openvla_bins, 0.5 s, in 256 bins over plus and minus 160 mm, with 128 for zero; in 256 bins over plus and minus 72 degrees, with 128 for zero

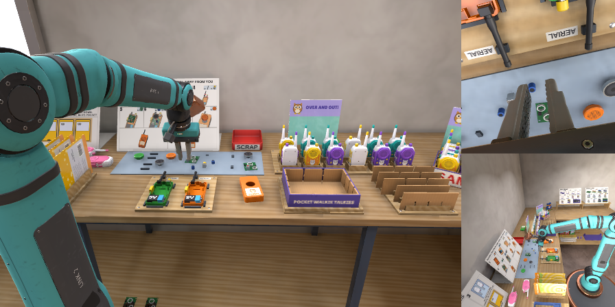R -154 8 1018, 2 79 62, -100 -1 3, 18. Base. Camera 523, -2 -90 -43

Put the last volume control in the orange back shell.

164 124 178 110 127 127 51 128 128 128
